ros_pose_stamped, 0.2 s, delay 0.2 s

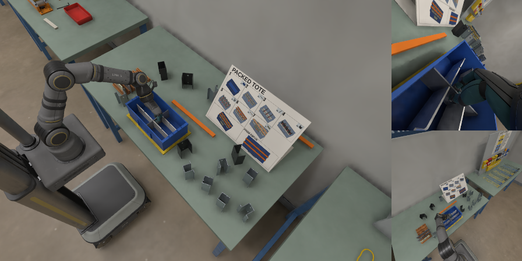R 459 -171 53, -8 0 -100, -6 -100 1, 0, tips 12 34 105, 18 44 105, 3 45 104. Base. Camera 135 -785 1031, 36 38 -85, 73 -68 0
pose: {position: {x: 0.4595, y: -0.1708, z: 0.0529}, orientation: {x: 0.999, y: -0.028, z: -0.039, w: 0.001}}
gripper: {position: 0.0000}
thumb: {thumb_x: 0.0121, thumb_y: 0.0338, thumb_z: 0.1046}
index: {index_x: 0.0183, index_y: 0.0439, index_z: 0.1049}
middle: {middle_x: 0.0032, middle_y: 0.0450, middle_z: 0.1042}
base: {forward: 0.0000, left: 0.0000, turn_left: 0.000}

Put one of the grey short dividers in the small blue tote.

pose: {position: {x: 0.4595, y: -0.1710, z: 0.0524}, orientation: {x: 0.999, y: -0.028, z: -0.040, w: 0.001}}
gripper: {position: 0.0050}
thumb: {thumb_x: 0.0118, thumb_y: 0.0300, thumb_z: 0.1050}
index: {index_x: 0.0183, index_y: 0.0476, index_z: 0.1052}
middle: {middle_x: 0.0031, middle_y: 0.0490, middle_z: 0.1047}
base: {forward: 0.0000, left: -0.0001, turn_left: 0.000}
